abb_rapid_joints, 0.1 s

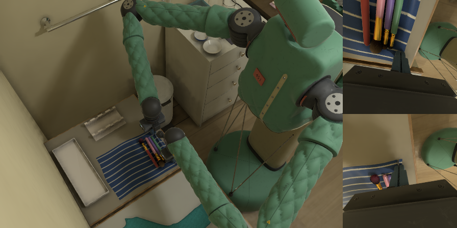R joints 72 60 -96 129 -111 79 -19, 552 -237 813, 1 0 -100, -100 -2 -1, 2. L joints 73 25 -97 119 70 -85 6, 548 -63 813, 0 0 -100, -100 -1 0, 1. Torso joints 677. Base. Camera 908 455 2224, -29 -44 -85, -84 55 0
T_ROB_R: MoveAbsJ [72.1,59.5,-95.8,129.4,-111.5,79.4,-18.6], vmax, fine, tool0;
T_ROB_R: g_MoveTo 1.9;
T_ROB_L: MoveAbsJ [73.3,25.1,-96.6,118.9,69.6,-85.3,5.9], vmax, fine, tool0;
T_ROB_L: g_MoveTo 1.1;
Set_torso [676.7];
Set_base [0.0,0.0,0.0];

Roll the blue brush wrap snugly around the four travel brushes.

T_ROB_R: MoveAbsJ [72.1,59.4,-95.8,129.1,-111.2,79.6,-18.7], vmax, fine, tool0;
T_ROB_R: g_MoveTo 2.9;
T_ROB_L: MoveAbsJ [73.2,25.1,-96.6,118.7,69.9,-85.3,5.7], vmax, fine, tool0;
T_ROB_L: g_MoveTo 2.6;
Set_base [0.2,0.0,0.0];
